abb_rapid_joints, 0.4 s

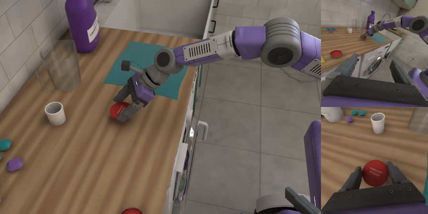R joints -18 65 -33 59 57 29 116, 746 -74 46, 64 31 -70, 45 -90 0, 73. L joints 50 -4 -1 133 61 76 43, 328 252 201, 58 -76 -28, -78 -63 9, 94. Torso joints 205. Camera 467 568 765, 16 -68 -72, -97 -22 0
T_ROB_R: MoveAbsJ [-18.5,65.0,-33.3,58.7,57.4,28.5,115.9], vmax, fine, tool0;
T_ROB_R: g_MoveTo 72.7;
T_ROB_L: MoveAbsJ [50.3,-3.7,-0.5,133.4,60.5,75.6,43.1], vmax, fine, tool0;
T_ROB_L: g_MoveTo 94.0;
Set_torso [204.6];

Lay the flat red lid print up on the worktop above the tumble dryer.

T_ROB_R: MoveAbsJ [-15.8,67.9,-30.9,56.9,58.9,26.3,113.7], vmax, fine, tool0;
T_ROB_R: g_MoveTo 63.3;
